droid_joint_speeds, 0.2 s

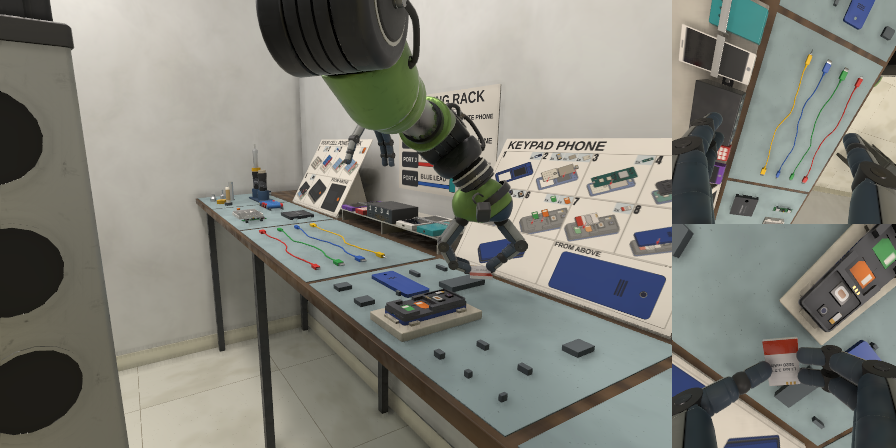R joints -19 0 79 -41 -71 -95, 470 -160 56, 0 0 -100, -58 81 0, 23, tips 0 -20 128, 12 20 130, -12 20 130. L joints 1 58 12 -1 -115 -2, 636 237 218, -10 0 -100, -100 0 10, 126, tips 0 75 145, 12 -74 147, -12 -74 147. Torso joints 817. Base. Camera -132 -477 280, 66 72 -21, 74 -68 -2

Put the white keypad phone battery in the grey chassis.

[-0.16, -0.11, 0.13, -0.02, -0.50, 0.62, 0.93, 0.000, 0.000, 0.000, 0.000, 0.000, 0.000, 0.000, 0.000, 0.000, 0.00, 0.00, 0.00, 0.00, 0.00, 0.00, 0.00, 0.000, 0.000, 0.000, 0.000, 0.000, 0.000, 0.000, 0.000, 0.000, 0.000, 0.000, 0.000, 0.00]
